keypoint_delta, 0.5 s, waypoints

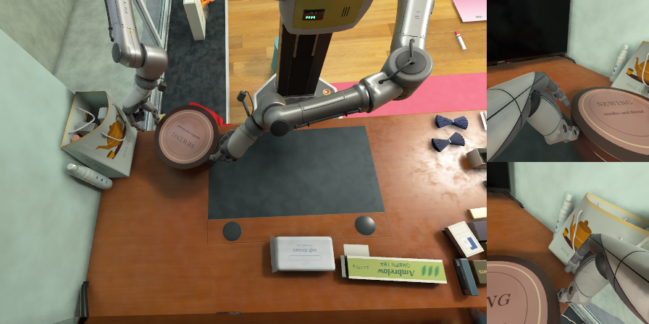R -386 755 434, 7 96 -29, -90 -6 -44, 24, tips 13 18 135, 16 71 135, 7 47 81, -10 44 71. L -139 754 338, -62 76 18, 38 9 92, 29, tips 14 -20 134, 17 -81 135, 7 -47 77, -11 -43 71. Camera 856, -6 93 36, 100 7 0

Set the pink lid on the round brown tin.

R500497499496500497506501502t501506501i501501500m499500499r500500500 L498496501503502505500501496t500503500i500498500m500500503r500500501
